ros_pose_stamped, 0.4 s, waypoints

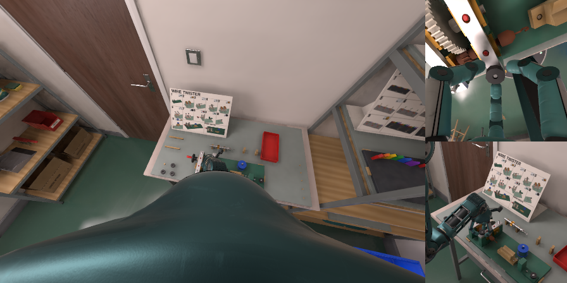R 346 30 126, -1 0 -100, -89 -46 1, 36, tips 0 -27 152, 23 13 152, -23 13 153. Base. Camera 96 5 912, 50 3 -87, 7 -100 0
pose: {position: {x: 0.3457, y: 0.0303, z: 0.1262}, orientation: {x: 0.855, y: -0.518, z: -0.004, w: 0.005}}
gripper: {position: 0.0365}
thumb: {thumb_x: 0.0000, thumb_y: -0.0268, thumb_z: 0.1523}
index: {index_x: 0.0228, index_y: 0.0131, index_z: 0.1522}
middle: {middle_x: -0.0230, middle_y: 0.0133, middle_z: 0.1526}
base: {forward: 0.0000, left: 0.0000, turn_left: 0.000}

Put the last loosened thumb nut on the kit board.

pose: {position: {x: 0.3455, y: 0.0312, z: 0.1264}, orientation: {x: 0.785, y: -0.620, z: 0.000, w: -0.001}}
thumb: {thumb_x: 0.0000, thumb_y: -0.0270, thumb_z: 0.1524}
index: {index_x: 0.0231, index_y: 0.0132, index_z: 0.1523}
middle: {middle_x: -0.0227, middle_y: 0.0135, middle_z: 0.1526}
base: {forward: -0.0001, left: -0.0001, turn_left: 0.000}
